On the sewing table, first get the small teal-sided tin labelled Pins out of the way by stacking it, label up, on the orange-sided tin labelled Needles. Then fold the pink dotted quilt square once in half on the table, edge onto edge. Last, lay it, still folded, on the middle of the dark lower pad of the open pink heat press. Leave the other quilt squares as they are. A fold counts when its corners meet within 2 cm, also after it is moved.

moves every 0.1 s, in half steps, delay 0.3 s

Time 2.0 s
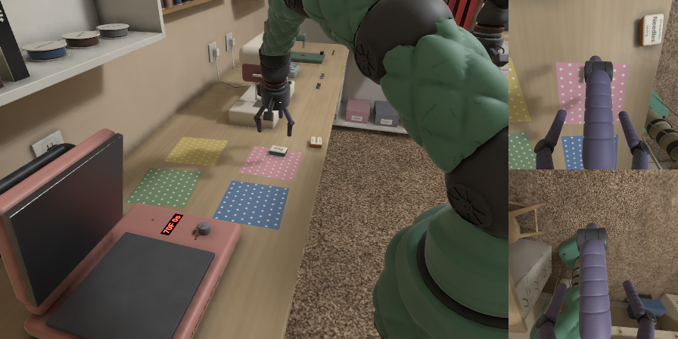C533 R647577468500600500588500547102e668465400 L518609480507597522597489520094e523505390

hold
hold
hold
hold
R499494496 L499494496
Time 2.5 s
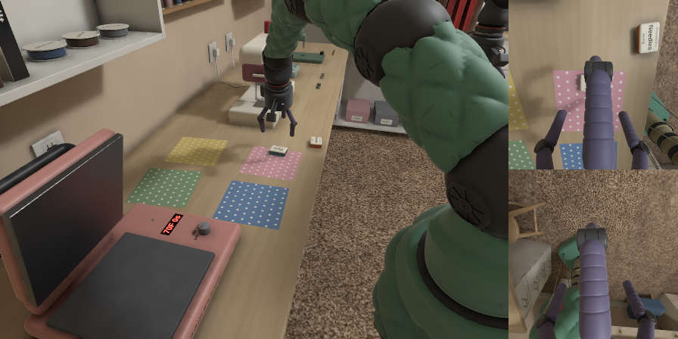C533 R648577468500600500588500547102e668465400 L520611482508597523597488519094e525507392

L498494494
R499492496
hold
L499496496
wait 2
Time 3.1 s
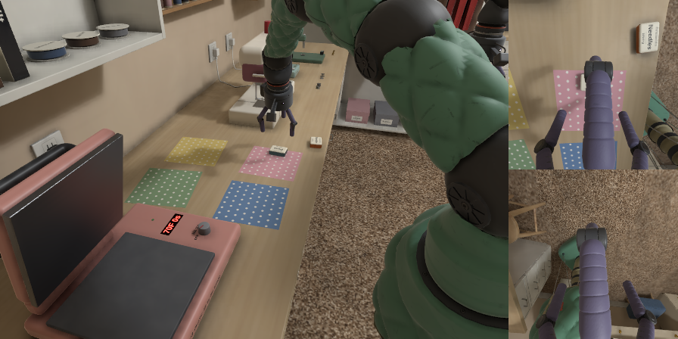C533 R648577468500600500588500547102e668465399 L520610482508597523597488519094e525507392

L501512502
L505530506500502500500
L508554512500504500500
L506568516
L506572516502504499500
L505568515
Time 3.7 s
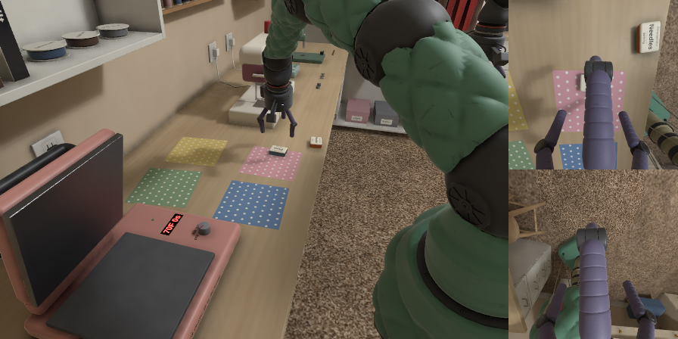C533 R648576468500600500588500547102e668465399 L520612482508597523598488518094e525508393

L505558512
L504546510
L502530506501500502500
hold
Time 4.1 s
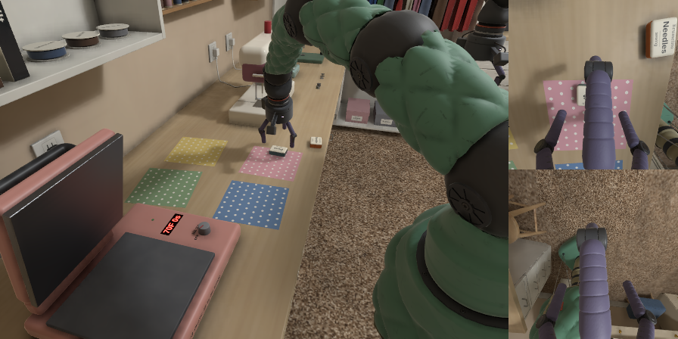C533 R648576468500600500588500547102e668465399 L521623485509597523598487516094e525518397

hold
L500498497500500500477
hold
hold
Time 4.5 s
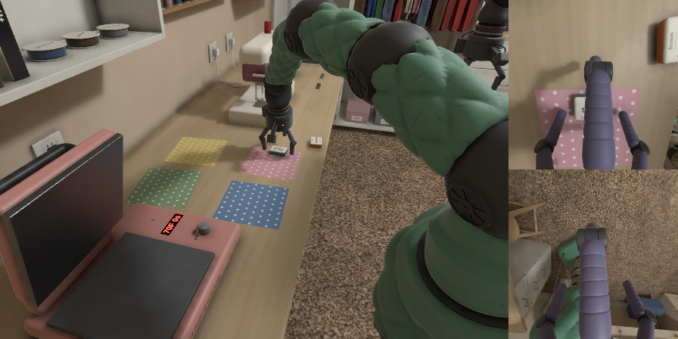C533 R648576468500600500588500547102e668465399 L522630487508597523598488516094e526523399

hold
hold
L500498497
hold
hold
